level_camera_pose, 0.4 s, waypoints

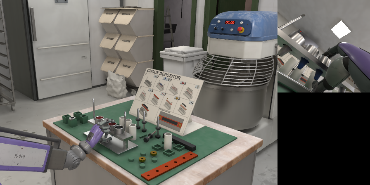R -135 572 1241, 76 18 62, 14 -98 11, 73, tips 15 4 122, 24 92 122, 6 92 123, -9 31 78, -18 32 71. Base. Camera 1550, 0 30 95, 100 0 0
R466643560576518562514402511073t500500500i500500500m500500500r500500500l500500500 B500500500

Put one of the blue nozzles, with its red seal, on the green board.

R468642561577511563509401507050t501515500i500491501m500490500r500499495l502499495
